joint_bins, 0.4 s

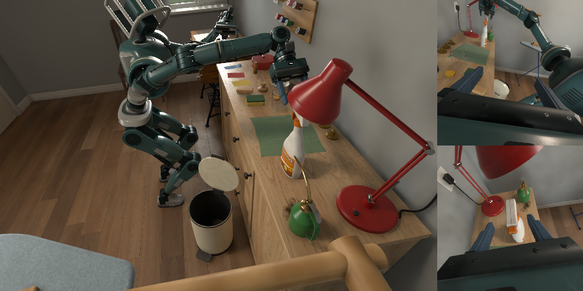R joints -49 137 43 52 -108 88 82, 551 -614 1077, 8 -77 -63, -100 -9 -1, 70. L joints 61 31 -24 92 -56 88 -36, 444 86 1072, -23 -95 -23, -97 21 11, 110. Torso joints 253. Camera 233 -1217 1461, 7 75 -66, 99 -15 -6

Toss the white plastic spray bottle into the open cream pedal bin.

103 133 125 90 134 117 128 123 128 128 128 128 128 128 128 255 128
